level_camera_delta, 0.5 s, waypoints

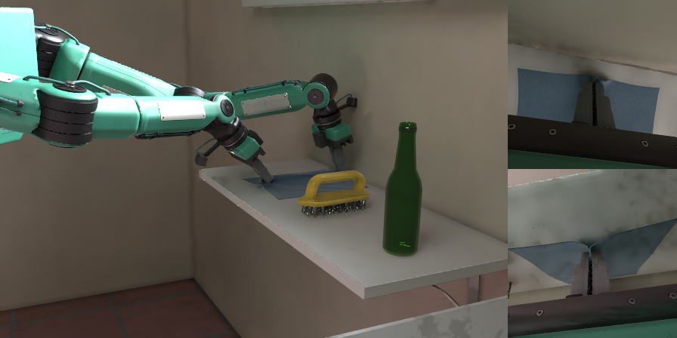R 30 363 1376, 57 78 27, -42 0 91, 2. L 220 364 1462, 29 95 13, 41 0 -91, 2. Camera 1262, 0 24 97, 100 0 0

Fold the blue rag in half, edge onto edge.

R493412475490484494501 L476410501489484493498
